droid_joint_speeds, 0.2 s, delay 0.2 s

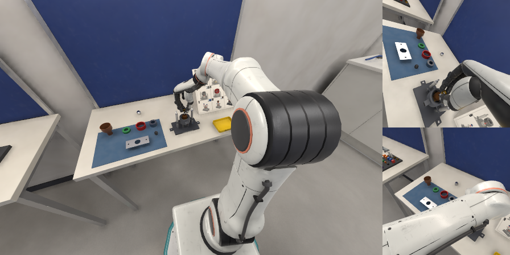R joints 9 2 102 16 66 -84, 599 29 142, 0 0 -100, 74 67 0, 7, tips 21 49 176, 33 77 178, 9 79 178, -15 60 80, -31 60 72. Torso joints 364. Camera 19 136 592, 68 -17 -72, -25 -97 0

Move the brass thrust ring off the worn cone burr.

[0.02, -0.02, -0.10, -0.08, 0.13, 0.02, 1.00, 0.000, 0.000, 0.000, 0.000, 0.000, 0.000, 0.000, 0.000, 0.000, 0.000, 0.000, 0.000, 0.000, 0.000, 0.000, 0.000]
